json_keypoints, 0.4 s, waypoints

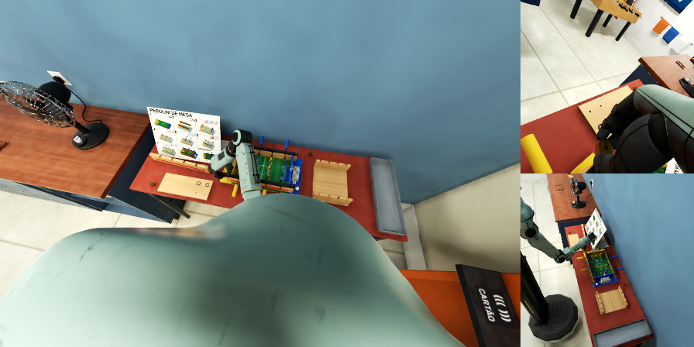R 425 344 137, 0 0 -100, -56 83 0, 16, tips 20 39 148, 30 75 149, 7 75 149, -13 52 68. Base. Head 20 62. Camera 91 22 945, 44 16 -88, 34 -94 0
{"arm": {"points": [424.7, 344.7, 257.1, 435.5, 329.4, 137.2, 415.0, 359.5, 137.1], "thumb": [19.8, 39.0, 147.6], "index": [30.3, 74.6, 149.3], "middle": [7.3, 74.5, 148.8], "ring": [-13.4, 52.1, 67.7]}, "base": [0.0, 0.0, 0.000], "head": [0.350, 1.083]}

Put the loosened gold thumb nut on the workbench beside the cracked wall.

{"arm": {"points": [397.3, 345.9, 254.9, 399.0, 335.2, 134.9, 395.3, 356.6, 134.9], "thumb": [20.5, 50.2, 144.1], "index": [29.0, 67.3, 147.2], "middle": [7.7, 69.8, 146.8]}}
